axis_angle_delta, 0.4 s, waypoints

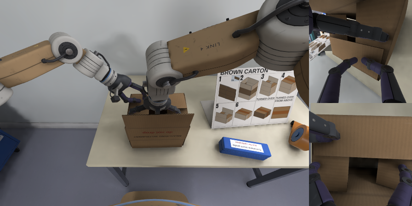R 421 -4 176, 27 4 -96, 3 -100 -4, 126, tips 0 -99 128, 0 97 132. L 475 59 205, 7 -61 -79, -9 79 -61, 8, tips 0 10 144, 0 -15 147. Base. Head 0 50. Camera 93 1 638, 64 0 -77, 0 -100 0

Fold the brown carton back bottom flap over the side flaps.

right position: -0.5 -0.4 5.9; rotation: -0.98 0.15 0.11 1.7; gripper: 11.2; thumb: 0.0 3.2 1.8; index: 0.0 -4.3 1.6
left position: 0.2 0.0 -0.7; rotation: 0.83 0.53 0.15 0.2; gripper: 2.9; thumb: 0.0 2.1 0.6; index: 0.0 -0.1 0.0
base: 0.0 0.0 0.0
